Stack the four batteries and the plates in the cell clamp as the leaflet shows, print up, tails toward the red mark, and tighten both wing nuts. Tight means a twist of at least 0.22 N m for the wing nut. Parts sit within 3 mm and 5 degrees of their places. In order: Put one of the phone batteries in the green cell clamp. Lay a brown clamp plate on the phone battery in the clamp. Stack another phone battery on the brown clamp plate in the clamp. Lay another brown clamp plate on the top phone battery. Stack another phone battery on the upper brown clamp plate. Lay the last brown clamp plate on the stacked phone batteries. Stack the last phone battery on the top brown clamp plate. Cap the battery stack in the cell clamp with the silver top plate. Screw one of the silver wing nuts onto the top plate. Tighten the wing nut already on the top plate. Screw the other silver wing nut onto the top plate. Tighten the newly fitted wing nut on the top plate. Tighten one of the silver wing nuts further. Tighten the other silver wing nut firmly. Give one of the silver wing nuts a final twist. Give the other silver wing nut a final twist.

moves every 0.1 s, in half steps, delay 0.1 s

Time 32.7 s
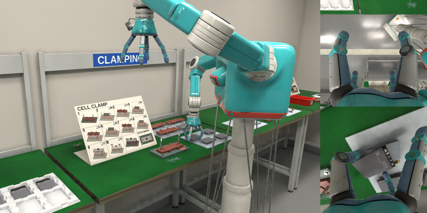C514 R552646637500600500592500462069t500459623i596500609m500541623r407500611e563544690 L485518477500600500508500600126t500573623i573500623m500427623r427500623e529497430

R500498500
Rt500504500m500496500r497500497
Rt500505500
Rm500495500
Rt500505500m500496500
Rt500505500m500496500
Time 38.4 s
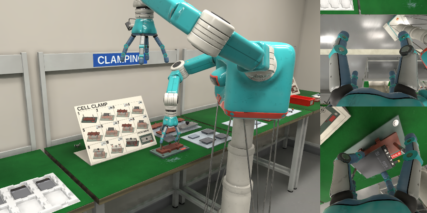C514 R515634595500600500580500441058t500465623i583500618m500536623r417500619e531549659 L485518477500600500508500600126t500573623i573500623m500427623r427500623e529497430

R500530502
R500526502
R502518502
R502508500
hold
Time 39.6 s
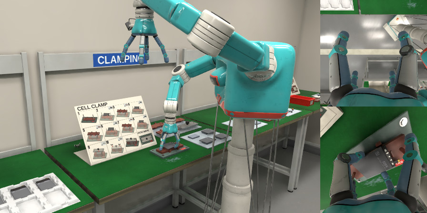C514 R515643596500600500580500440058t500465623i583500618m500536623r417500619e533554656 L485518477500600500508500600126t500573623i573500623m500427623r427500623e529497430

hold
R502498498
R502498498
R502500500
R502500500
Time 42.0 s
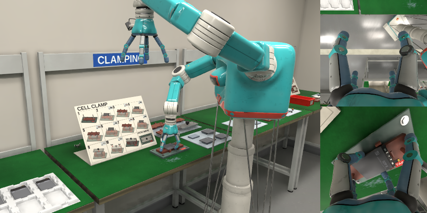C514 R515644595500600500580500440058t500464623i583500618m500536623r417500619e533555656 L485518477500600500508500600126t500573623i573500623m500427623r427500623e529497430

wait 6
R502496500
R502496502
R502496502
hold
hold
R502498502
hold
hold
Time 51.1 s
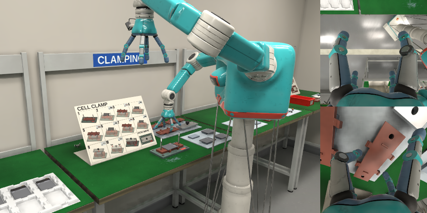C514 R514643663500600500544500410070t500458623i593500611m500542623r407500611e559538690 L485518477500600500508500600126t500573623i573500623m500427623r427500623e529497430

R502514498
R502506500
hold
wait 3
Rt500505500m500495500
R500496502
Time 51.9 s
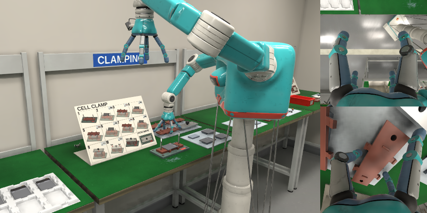C514 R514646663500600500544500410070t500458623i593500611m500542623r407500611e558541689 L485518477500600500508500600126t500573623i573500623m500427623r427500623e529497430

Rt500505500m500495500
Rt500505500m500495500
R500496500t500505500m500495500
Rt500505500m500495500
Rt500505500m500495500
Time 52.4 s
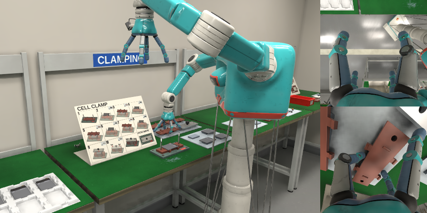C514 R514646664500600500544500410054t500467623i593500611m500534623r406500611e558541689 L485518477500600500508500600126t500573623i573500623m500427623r427500623e529497430

Rt500505500m500495500
Rt500501500m500498500
Rt500504499i502500498m500495499r498500498
Rt500505498i500500499m500493498r501500500
Rt500506498i499500501r502500501
Ri499500501m500493498r501500501
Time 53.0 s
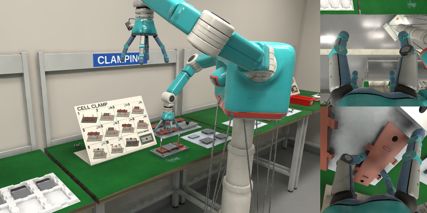C514 R514646664500600500544500410048t500470623i592500613m500532623r409500613e558541689 L485518477500600500508500600126t500573623i573500623m500427623r427500623e529497430

Ri499500500r500500499
Ri499500501r499500499
hold
Ri497500502r504500503
Ri499500501
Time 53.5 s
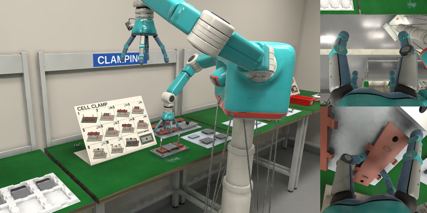C514 R514646664500600500544500410048t500470623i590500614m500532623r410500614e558541689 L485518477500600500508500600126t500573623i573500623m500427623r427500623e529497430

hold
Ri499500500
Ri500500499
Ri500500499
Ri496500502
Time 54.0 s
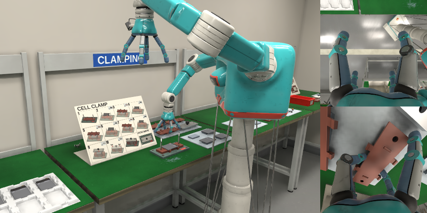C514 R514646664500600500544500410048t500470623i588500615m500532623r414500617e558541689 L485518477500600500508500600126t500573623i573500623m500427623r427500623e529497430

hold
Ri498500502
R502494500
R500490500
R500486502i497500502
R502482502
R502478500
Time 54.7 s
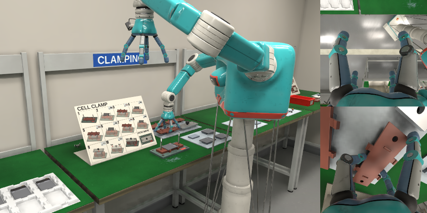C514 R514644664500600500544500410048t500470623i586500616m500532623r414500617e558540689 L485518477500600500508500600126t500573623i573500623m500427623r427500623e529497430

R502478500
R502482500
hold
hold
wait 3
R503476490
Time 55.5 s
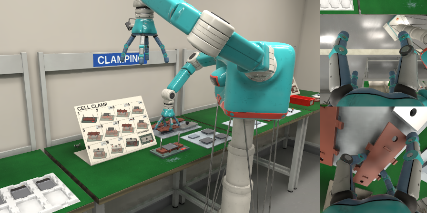C514 R514641664500600500544500410048t500470623i585500617m500532623r414500617e559537691 L485518477500600500508500600126t500573623i573500623m500427623r427500623e529497430

R508454479
R512440464
R513436450
R512448440502500500500
R513464434
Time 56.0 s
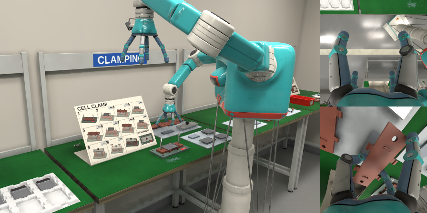C514 R516630656500600500544500410048t500470623i585500617m500532623r414500617e560531692 L485518477500600500508500600126t500573623i573500623m500427623r427500623e529497430

R514476424500498498500e468502481
R513480416502498498500
R510482408502498498500
R506484405500498498500
R502488409500498498500
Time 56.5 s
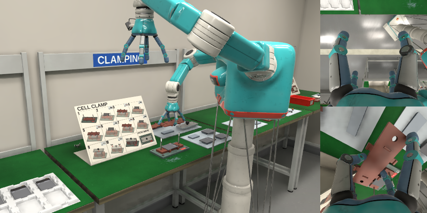C514 R519624635501600502545501411048t500470623i585500617m500532623r414500617e552533687 L485518477500600500508500600126t500573623i573500623m500427623r427500623e529497430

R501492411502498498500
R495496412
R488500411
R482502411
R483504417
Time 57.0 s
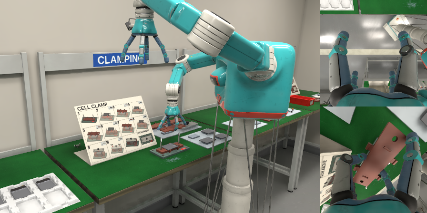C514 R518623610502600502546501411048t500470623i585500617m500532623r414500617e538541672 L485518477500600500508500600126t500573623i573500623m500427623r427500623e529497430

R488508441
R492512467
R496508484
hold
hold
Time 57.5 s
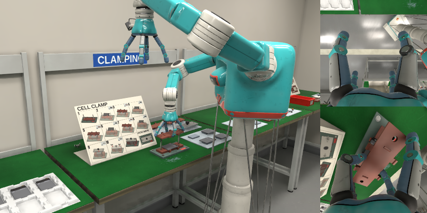C514 R514626596502600502546501411048t500470623i585500617m500532623r414500617e531547660 L485518477500600500508500600126t500573623i573500623m500427623r427500623e529497430

hold
hold
R502498500
R504500500
R504504500
R502504500
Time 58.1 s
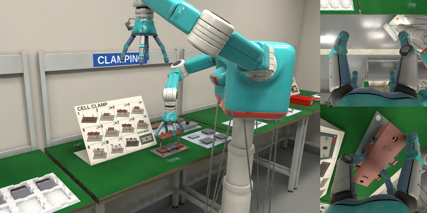C514 R514627596502600502546501411048t500470623i585500617m500532623r414500617e531547660 L485518477500600500508500600126t500573623i573500623m500427623r427500623e529497430

R502504500
R502502500
R502502500
R502502500
R500502500
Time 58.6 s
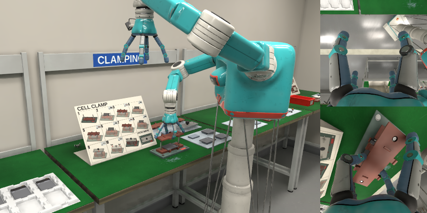C514 R515629596502600502546501411048t500470623i585500617m500532623r414500617e531548659 L485518477500600500508500600126t500573623i573500623m500427623r427500623e529497430

R500504500
R502504500
R502502500
R502500500
hold
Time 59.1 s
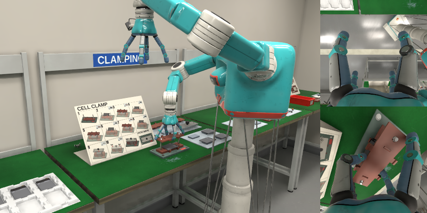C514 R515631596502600502546501411048t500470623i585500617m500532623r414500617e532550659 L485518477500600500508500600126t500573623i573500623m500427623r427500623e529497430

hold
R500496500
hold
hold
R502496500
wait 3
R502498500
R502502500
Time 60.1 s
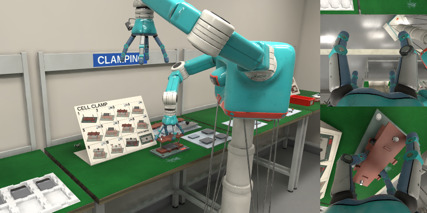C514 R514631596502600502546501411048t500470623i585500617m500532623r414500617e532550659 L485518477500600500508500600126t500573623i573500623m500427623r427500623e529497430

R502506500
R502506500
R502506500
R502508500
R502508500
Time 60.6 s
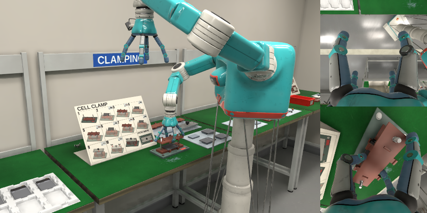C514 R515633596502600502546501411048t500470623i585500617m500532623r414500617e532551658 L485518477500600500508500600126t500573623i573500623m500427623r427500623e529497430

R502506500
R502506500
R502506500
R502506500
R502506500
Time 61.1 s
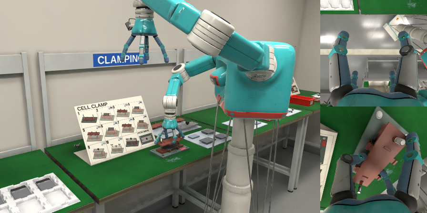C514 R515636596502600502546501411048t500470623i585500617m500532623r414500617e533553658 L485518477500600500508500600126t500573623i573500623m500427623r427500623e529497430

R502506500
R502506500
R502506500
R502506500
R500506500
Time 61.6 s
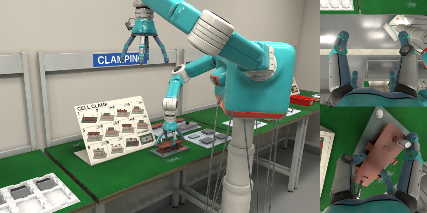C514 R515639596502600502546501411048t500470623i585500617m500532623r414500617e533554657 L485518477500600500508500600126t500573623i573500623m500427623r427500623e529497430

R500506500
R502506500
R502506500
R502504500
R502496500
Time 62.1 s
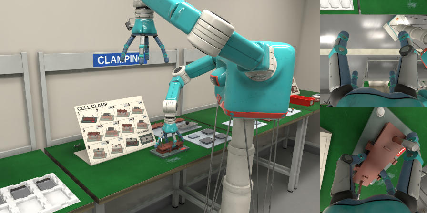C514 R515642595502600502546501411048t500470623i585500617m500531623r414500617e533556656 L485518477500600500508500600126t500573623i573500623m500427623r427500623e529497430

hold
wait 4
Rt500504499r500500499
Rt500502500m500497500r500500499
Rt500499500m500501500r500500501
Rt500498500m500502500
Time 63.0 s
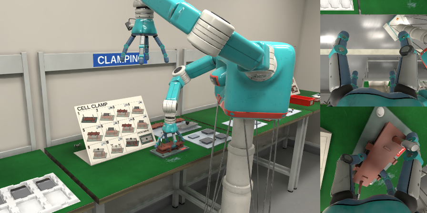C514 R515642596502600502546501411048t500470623i585500617m500531623r414500616e533556656 L485518477500600500508500600126t500573623i573500623m500427623r427500623e529497430

R500498500t500497500m500503500
Rt500497500m500504500
Rt500491500i505500497m500509500r497500497
Rt500489500i508500494m500510500r493500495
Ri508500494m500508500r492500494
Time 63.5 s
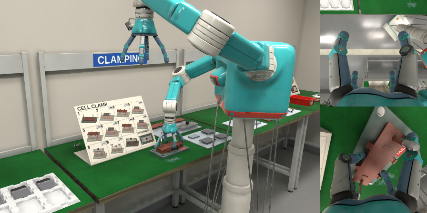C514 R515642596502600502546501411059t500464624i586500617m500536623r414500617e533556656 L485518477500600500508500600126t500573623i573500623m500427623r427500623e529497430

Ri507500495m500505500r493500495
Rr496500497
Ri502500498r498500498
Ri501500499
Ri503500497
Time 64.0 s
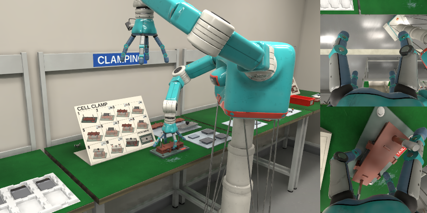C514 R515642596502600502546501411075t500456624i594500611m500544623r405500610e533556656 L485518477500600500508500600126t500573623i573500623m500427623r427500623e529497430

Rr499500499
R502488502
R500476502
R500460500i502500498
R502448500
R504442502
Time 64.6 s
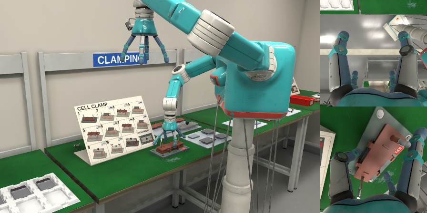C514 R514637596502600502546501411075t500456624i594500610m500544623r404500609e533554657 L485518477500600500508500600126t500573623i573500623m500427623r427500623e529497430

R504442500
R502452498
R502466500
R502482500
R502492500
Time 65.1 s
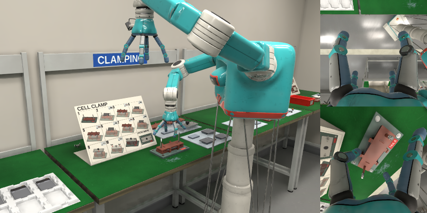C514 R515625596502600502546501411075t500456624i594500611m500544623r404500608e531547660 L485518477500600500508500600126t500573623i573500623m500427623r427500623e529497430

hold
hold
hold
R519496508
R542494518
R563494529
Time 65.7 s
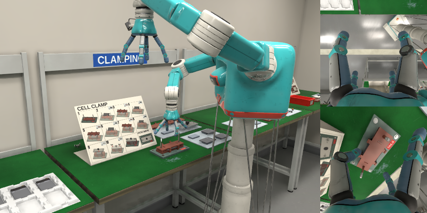C514 R518624597502600502546501411075t500456624i594500611m500544623r404500608e532546661 L485518477500600500508500600126t500573623i573500623m500427623r427500623e529497430

R578496538
R585498541
R583498541
R581498544
R583498543
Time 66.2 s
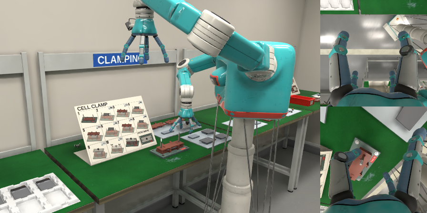C514 R539624608502600502546501411075t500456624i594500611m500544623r404500608e541547673 L485518477500600500508500600126t500573623i573500623m500427623r427500623e529497430

R585498543
R583500541498502500500t500499500m500501500
R564504531498502502500
R545506521
R534508518
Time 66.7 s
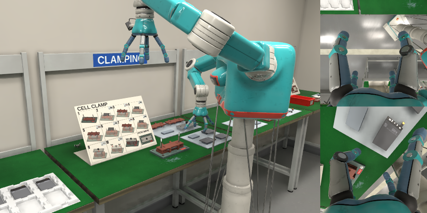C514 R559625618501600501545501411077t500455624i594500611m500545623r404500608e555547685 L485517477500600500508500600126t500573623i573500623m500427623r427500623e529497430

R532508517498500500500e520496514
R532510517e478472498
R534518520500502502500e469470493
R539530524500502502500
R536544520
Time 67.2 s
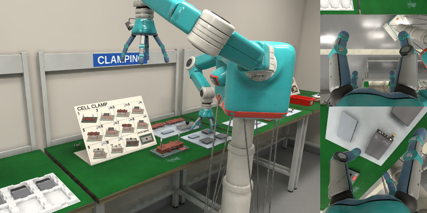C514 R568630623500600500545500411077t500455624i594500611m500545623r404500608e556544686 L485517477500600500508500600126t500573623i573500623m500427623r427500623e529496430

R524548514
R511536505
R502514500 L500498498
hold
hold
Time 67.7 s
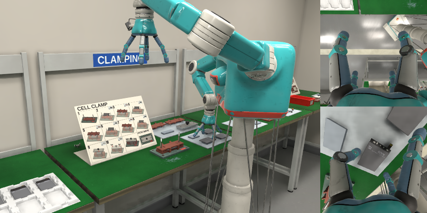C514 R572639625500600500544500410077t500455624i594500611m500545623r404500608e560549687 L485518477500600500508500600126t500573623i573500623m500427623r427500623e529496430

hold
hold
R500498500
hold
hold
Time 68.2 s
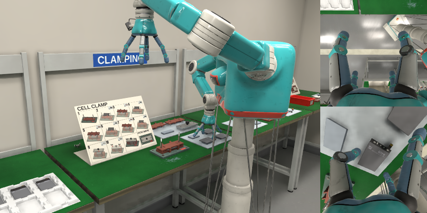C514 R572639625500600500544500410077t500455624i594500611m500545623r404500608e560549687 L485518477500600500508500600126t500573623i573500623m500427623r427500623e529496430

R500510504498500500500
R499524506
R498530504
R500528500
R502516500
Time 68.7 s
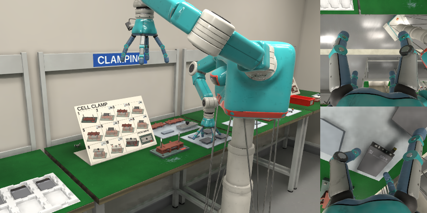C514 R572645626500600500544500410077t500455624i594500611m500545623r404500608e561551686 L485518477500600500508500600126t500573623i573500623m500427623r427500623e529496430

hold
R500498500
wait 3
Rt500505500m500495500
hold
Rt500505500m500495500
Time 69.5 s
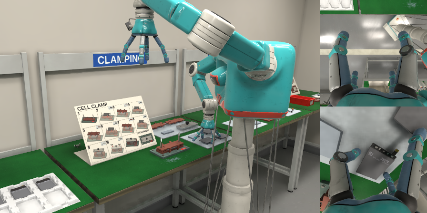C514 R571646626500600500544500410075t500456624i594500611m500544623r404500608e561552686 L485518477500600500508500600126t500573623i573500623m500427623r427500623e529496430

Rt500505500m500495500
Rt500506500m500495500
Rt500506500m500495500
Rt500506500m500495500
Rt500503499m500497499
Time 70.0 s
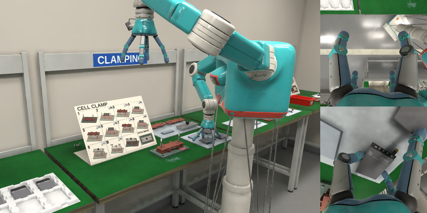C514 R571646626500600500544500410060t500464624i594500611m500538623r404500608e561552686 L485518477500600500508500600126t500573623i573500623m500427623r427500623e529496430

Rt500505498i500500499m500492498r504500503
Ri498500501r505500504
Rt500506499i498500502m500492499r505500504
Ri499500501r505500504
Rr505500504
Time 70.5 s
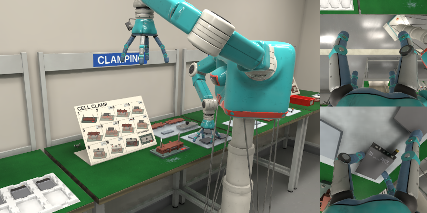C514 R571646626500600500544500410058t500465623i590500614m500537623r408500612e561552686 L485518477500600500508500600126t500573623i573500623m500427623r427500623e529496430

Ri499500501r506500504
Rm500492498r506500504
hold
hold
R502480500
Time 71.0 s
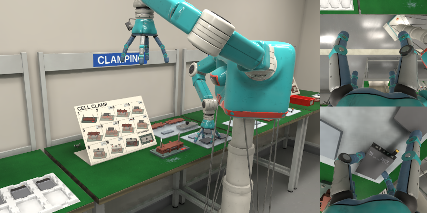C514 R571646626500600500544500410058t500466624i590500614m500537623r416500617e561552686 L485518477500600500508500600126t500573623i573500623m500427623r427500623e529496430

R500460500
R490440497
R481430492
R470440487
R462454480
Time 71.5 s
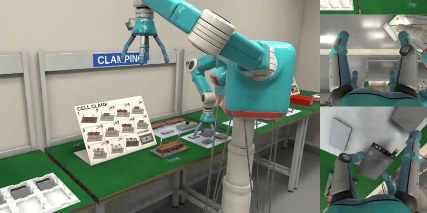C514 R569635626500600500544500410058t500465624i589500615m500537623r417500618e560546688 L485518477500600500508500600126t500573623i573500623m500427623r427500623e529496430

R453462471e452478479
R442466464
R433470457
R429474453
R429482455
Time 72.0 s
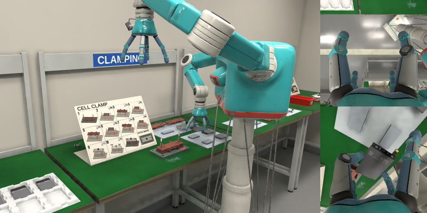C514 R554625617500600500544500410058t500465624i589500615m500537623r417500618e547539682 L485518477500600500508500600126t500573623i573500623m500427623r427500623e529497430

R429488457
R429494457
R431498459
R431498461
R434496463
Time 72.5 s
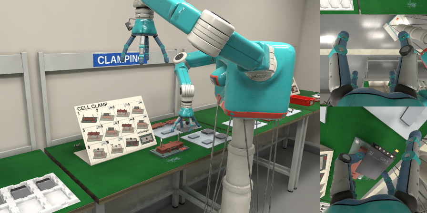C514 R535623605500600500544500410058t500465624i589500615m500537623r417500618e535537670 L485518477500600500508500600126t500573623i573500623m500427623r427500623e529497430

R438496464
R440498466498502502500
R453504475
R466508484
R483504492
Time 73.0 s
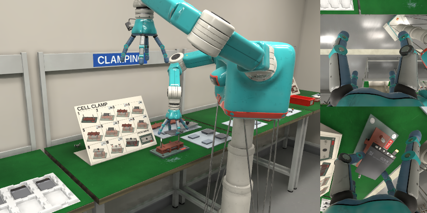C514 R518624596500600499544499410058t500465624i589500615m500537623r417500618e528538660 L485518477500600500508500600126t500573623i573500623m500427623r427500623e529497430

hold
hold
hold
hold
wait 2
R500504504504496498500
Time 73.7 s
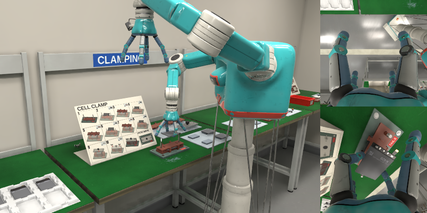C514 R515625595499600499544499410058t500465624i589500615m500537623r417500618e527538659 L485518477500600500508500600126t500573623i573500623m500427623r427500623e529497430

R501514506508494495500
R500528504506496495500
R500538500
R502542502
R502540502e503522488
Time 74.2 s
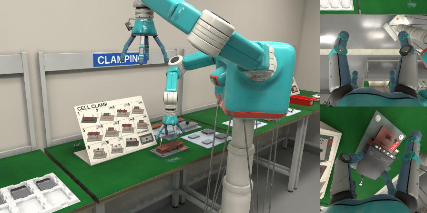C514 R515632596502600503546501411058t500465624i589500615m500537623r417500618e527542656 L485518477500600500508500600126t500573623i573500623m500427623r427500623e529497430

R502532500
R502520500
R502510502
hold
hold
